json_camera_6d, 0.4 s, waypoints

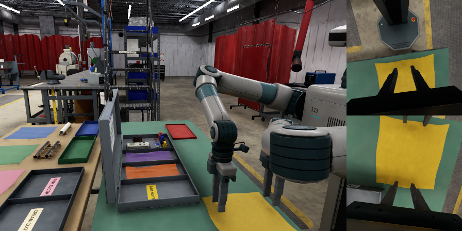R 156 304 791, -2 97 24, 19 24 -95, 44. L 355 297 826, -2 97 24, 19 24 -95, 46. Base. Camera 537, 2 -97 -24
{"right": {"position": [0.156, 0.304, 0.791], "rotation": [0.982, -0.025, 0.187, 0.187, 0.244, -0.952], "gripper": 0.044}, "left": {"position": [0.355, 0.297, 0.826], "rotation": [0.982, -0.029, 0.186, 0.187, 0.238, -0.953], "gripper": 0.046}, "base": [0.000, 0.000, 0.000]}

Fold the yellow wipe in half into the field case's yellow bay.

{"right": {"position": [0.157, 0.306, 0.790], "rotation": [0.982, -0.024, 0.187, 0.188, 0.243, -0.952], "gripper": 0.044}, "left": {"position": [0.354, 0.299, 0.826], "rotation": [0.982, -0.026, 0.186, 0.187, 0.240, -0.953], "gripper": 0.046}, "base": [0.000, 0.000, 0.000]}
